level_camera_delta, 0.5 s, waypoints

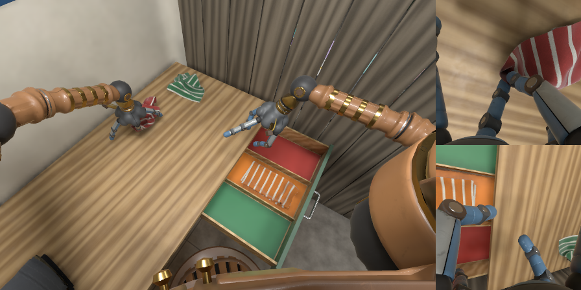R 146 729 519, -45 89 -1, -33 -16 93, 60, tips 0 -39 179, 146 0 158, 0 40 179, -143 0 160. L -403 846 656, -12 98 17, -55 -21 81, 0, tips 0 9 181, 127 0 171, 0 -7 182, -127 0 171. Base. Head -15 57. Camera 1738, 0 84 54, 100 0 0

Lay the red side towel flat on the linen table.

R500500500500500500499t500500500i500500500m500500500r497500497 L502471496500500499500t500485492i488500506m500518490r512500505
